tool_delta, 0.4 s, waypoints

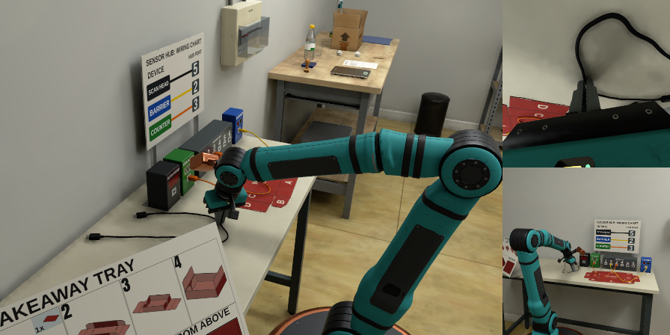R -57 748 1126, -17 93 32, -88 0 -47, 4. Base. Camera 767, 2 45 89, 100 -5 0

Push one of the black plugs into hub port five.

R526442484497500490501 B500500500
